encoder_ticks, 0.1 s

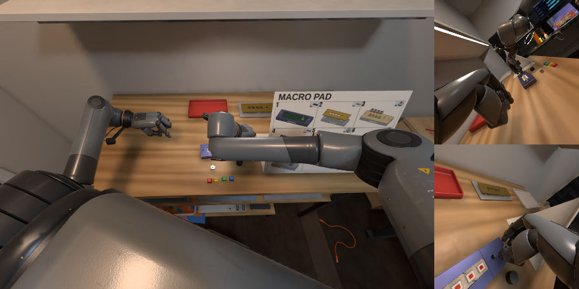R joints 76 16 -94 97 46 -98 136, 498 86 43, 0 0 -100, 83 -56 0, 18, tips 17 30 124, 25 64 125, 6 64 124, -13 40 66. L joints -14 31 29 107 102 -87 -71, 420 360 66, 25 -47 -85, -40 75 -53, 0, tips 23 -44 81, 23 -47 124, 6 -44 75, -13 -41 67. Torso joints 632. Head 22 56. Camera 116 27 594, 52 21 -83, 37 -93 0
2909,2233,981,3148,2576,938,3590,18,17,30,124,25,64,125,6,64,124,-13,40,66,1894,2401,2375,3262,3213,1054,1239,0,23,-44,81,23,-47,124,6,-44,75,-13,-41,67,632,2297,2686

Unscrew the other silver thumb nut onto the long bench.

2904,2225,986,3137,2581,929,3601,18,17,30,123,25,65,125,6,64,124,-13,40,66,1894,2400,2374,3260,3212,1054,1237,0,23,-44,81,24,-46,123,6,-44,75,-13,-41,67,632,2297,2685
